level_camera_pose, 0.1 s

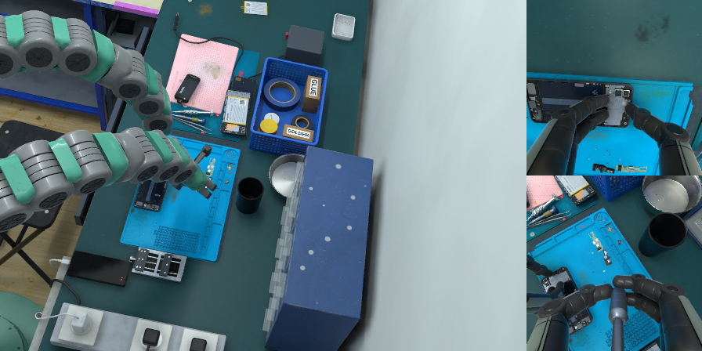R 15 1415 859, 26 91 34, 79 0 -62, 0, tips 0 -10 130, 12 6 131, -12 9 131. L -99 1503 959, 0 100 -1, 15 1 99, 21, tips 0 24 145, 12 -14 147, -12 -15 147. Camera 1531, 11 84 53, 99 -13 0
R504854465526591534579500438000t500500500i500500500m500500500 L475876490500600499515501599021t500500500i500500500m500500500

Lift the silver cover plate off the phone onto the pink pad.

Rt500502498i500498499m500496498 L475876490500600499515501599006t500494498i500505498m500505498
